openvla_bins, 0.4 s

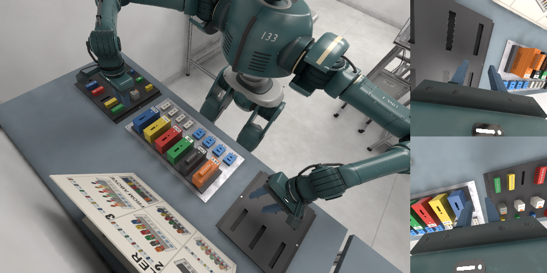R -275 -122 707, -11 54 84, -74 -60 29, 29. L 161 194 620, -52 44 73, -66 -75 -1, 46. Base. Camera 668, 11 -53 -84

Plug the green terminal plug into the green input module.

91 123 167 127 127 128 70 128 128 128 128 128 128 106 128 128 128
